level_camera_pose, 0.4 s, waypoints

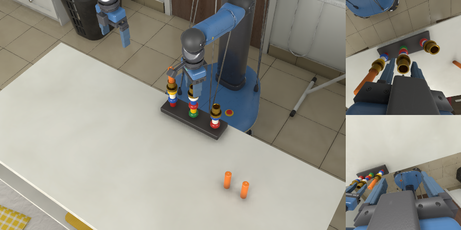R -234 892 1066, 0 100 0, -74 0 67, 94. L 30 1040 949, 0 100 0, 43 0 -90, 45. Camera 1217, -3 78 62, 100 4 0
R441723517500600500426500567094 L507760487500600500543500410045

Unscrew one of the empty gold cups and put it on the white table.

L508760487501600500498500400045
